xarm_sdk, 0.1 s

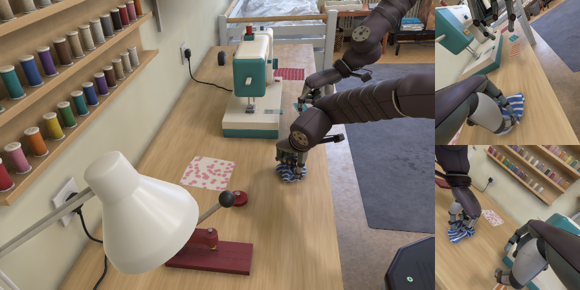R 608 -180 127, 25 7 -97, 93 25 26, 23, tips 15 14 140, 15 69 141, 7 35 79, -9 32 70, -22 32 63. L 651 -4 16, 0 -1 -100, -35 94 -1, 0, tips 15 -33 141, 15 -48 142, 6 -35 80, -9 -32 70, -22 -31 63. Camera 677 841 674, 20 -81 -55, -98 -19 -8
right.set_servo_cartesian([608.3, -180.4, 127.1, 165.0, -0.1, 104.8])
right.set_gripper_position(171)
right.move_thumb(14.6, 14.1, 139.6)
right.move_index(14.6, 69.4, 140.9)
right.move_middle(6.9, 34.9, 79.5)
right.move_ring(-8.8, 32.0, 70.3)
right.move_little(-22.4, 32.0, 62.8)
left.set_servo_cartesian([651.5, -4.0, 16.3, -179.6, 0.1, -159.8])
left.set_gripper_position(0)
left.move_thumb(14.7, -33.1, 140.9)
left.move_index(15.0, -48.2, 141.7)
left.move_middle(6.3, -34.5, 79.8)
left.move_ring(-8.8, -32.4, 70.2)
left.move_little(-22.4, -31.3, 62.6)

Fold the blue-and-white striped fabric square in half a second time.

right.set_servo_cartesian([608.5, -180.4, 127.0, 165.1, -0.1, 104.7])
right.set_gripper_position(169)
right.move_thumb(14.8, 13.9, 139.6)
right.move_middle(6.9, 34.9, 79.6)
right.move_ring(-8.8, 32.1, 69.5)
right.move_little(-22.4, 32.0, 62.9)
left.set_servo_cartesian([650.3, -3.2, 11.7, -179.7, -0.1, -159.8])
left.move_thumb(15.7, -43.6, 137.8)
left.move_index(16.5, -40.9, 138.1)
left.move_middle(6.3, -35.0, 77.8)
left.move_ring(-8.8, -32.4, 67.7)
left.move_little(-22.4, -31.8, 60.6)
